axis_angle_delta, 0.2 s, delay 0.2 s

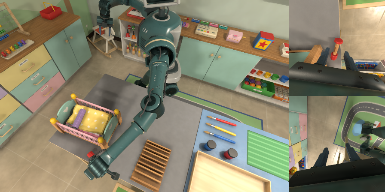R 415 -210 199, 18 1 -98, -98 -8 -18, 55. L 357 696 64, 24 -23 -94, 68 74 -1, 47. Base. Camera 165 855 846, -5 -59 -81, -100 3 4

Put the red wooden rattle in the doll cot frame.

right position: 0.0 0.0 0.0
left position: 1.1 -1.1 -3.5; rotation: 0.80 -0.58 0.12 0.2; gripper: 3.7
base: 0.0 0.0 0.0
